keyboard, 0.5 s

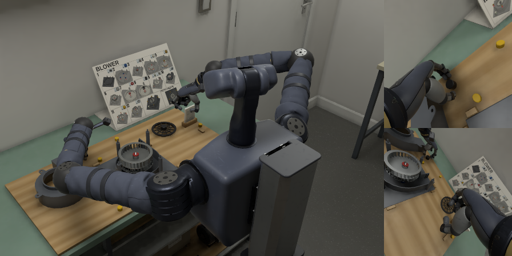R -6 867 1371, 0 100 0, -95 0 30, 18, tips 17 23 106, 17 70 108, 6 43 74, -10 40 66, -21 39 60. L -422 1015 1274, 0 100 0, 61 0 -79, 40, tips 15 -19 124, 24 -74 125, 7 -75 125, -10 -40 66, -21 -40 59. Base. Camera 1050, 1 57 82, 100 -2 0

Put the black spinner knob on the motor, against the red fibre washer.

L> f5 x10 thumb 0 -8 0 index 0 8 0 middle 0 8 0
